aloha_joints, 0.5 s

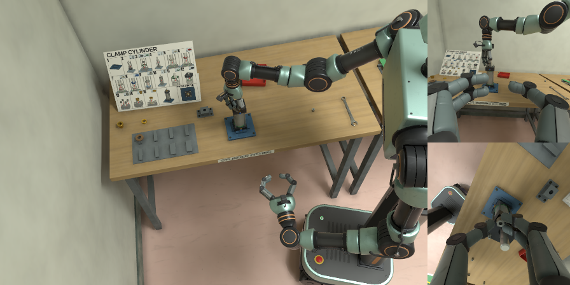R joints 43 -2 52 -2 -96 36, 629 -222 1044, -1 -1 -100, 82 -58 0, 11, tips 0 -16 145, 12 12 146, -12 13 147. L joints -11 11 84 114 -73 -20, 422 95 1081, 37 -92 11, -93 -37 0, 29, tips 0 24 129, 12 -23 131, -12 -23 131. Torso joints 943. Base. Camera 395 754 2317, 19 -52 -84, -97 -21 -9
[-0.189, 0.190, 1.460, 1.982, -1.266, -0.351, 0.23, 0.000, 0.024, 0.129, 0.012, -0.023, 0.131, -0.012, -0.023, 0.131, 0.755, -0.031, 0.913, -0.030, -1.674, 0.636, 0.09, 0.000, -0.016, 0.145, 0.012, 0.012, 0.146, -0.012, 0.013, 0.147, 0.943, 0.000, 0.000, 0.000]

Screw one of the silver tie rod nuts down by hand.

[-0.189, 0.190, 1.460, 1.982, -1.265, -0.351, 0.23, 0.000, 0.024, 0.129, 0.012, -0.022, 0.131, -0.012, -0.023, 0.130, 0.744, -0.031, 0.929, -0.033, -1.670, 0.308, 0.11, 0.000, -0.016, 0.145, 0.012, 0.015, 0.146, -0.012, 0.016, 0.146, 0.943, 0.000, 0.000, 0.000]
